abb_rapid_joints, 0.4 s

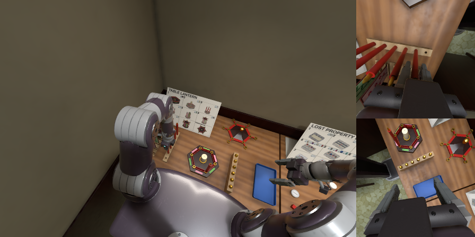R joints 39 7 65 76 30 47 -140, 358 -322 1132, 9 40 -91, 98 -21 0, 92. L joints 9 35 73 67 -45 7 -54, 350 252 936, 0 9 -100, -100 0 0, 28. Torso joints 952. Base. Camera 9 28 1818, 53 23 -81, 39 -92 0
T_ROB_R: MoveAbsJ [38.6,7.4,64.7,75.9,30.0,47.2,-140.3], vmax, fine, tool0;
T_ROB_R: g_MoveTo 92.3;
T_ROB_L: MoveAbsJ [8.7,34.5,73.0,66.7,-44.8,7.2,-54.3], vmax, fine, tool0;
T_ROB_L: g_MoveTo 27.9;
Set_torso [951.6];
Set_base [0.0,0.0,0.0];

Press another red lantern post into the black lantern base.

T_ROB_L: MoveAbsJ [8.8,33.8,72.4,68.0,-44.5,7.3,-54.6], vmax, fine, tool0;
T_ROB_L: g_MoveTo 0.0;
Set_base [0.1,0.0,0.0];
